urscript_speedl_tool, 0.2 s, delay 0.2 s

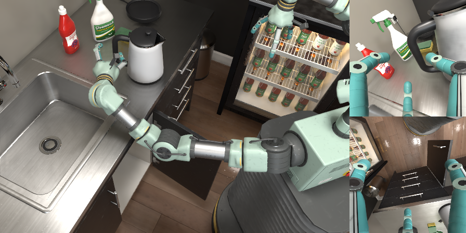R 427 787 943, 0 100 0, -94 0 -34, 142, tips 0 -82 147, 71 41 147, -71 41 147. L -204 865 897, -7 16 99, 100 0 7, 76, tips 0 46 146, 40 -23 147, -40 -23 147. Camera 1921, 5 81 58, 100 -7 0

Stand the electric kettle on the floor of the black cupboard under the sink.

speedl(in_tool([0.000, 0.000, 0.000, 0.00, 0.00, 0.00]), a=5) # right
rq_move(0) # right
set_thumb([0.000, 0.000, 0.000]) # right
set_index([0.000, 0.000, 0.000]) # right
set_middle([0.000, 0.000, 0.000]) # right
speedl(in_tool([-0.005, 0.023, 0.091, 0.04, -0.05, -0.02]), a=5) # left
rq_move(119) # left
set_thumb([0.000, 0.000, 0.000]) # left
set_index([0.000, 0.000, 0.000]) # left
set_middle([0.000, 0.000, 0.000]) # left
